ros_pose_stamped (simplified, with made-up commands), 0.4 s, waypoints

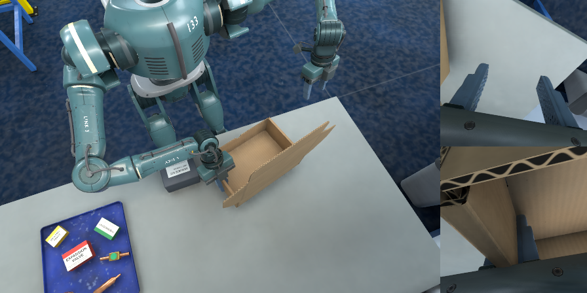R 457 -31 46, 46 4 -89, -10 100 -1, 9. L 347 383 179, 20 2 -98, -9 100 0, 60. Base. Camera 656 -147 876, -37 19 -91, 48 87 -1
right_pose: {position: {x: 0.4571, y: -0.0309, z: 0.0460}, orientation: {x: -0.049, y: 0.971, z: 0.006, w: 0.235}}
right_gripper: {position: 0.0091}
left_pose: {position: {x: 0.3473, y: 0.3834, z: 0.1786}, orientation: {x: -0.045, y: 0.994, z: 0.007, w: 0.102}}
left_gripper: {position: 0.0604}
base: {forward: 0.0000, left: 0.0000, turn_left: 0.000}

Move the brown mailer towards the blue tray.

right_pose: {position: {x: 0.4574, y: -0.0329, z: 0.0222}, orientation: {x: -0.049, y: 0.971, z: 0.010, w: 0.232}}
right_gripper: {position: 0.0341}
left_pose: {position: {x: 0.3471, y: 0.3835, z: 0.1786}, orientation: {x: -0.045, y: 0.994, z: 0.007, w: 0.102}}
base: {forward: 0.0000, left: -0.0002, turn_left: 0.000}
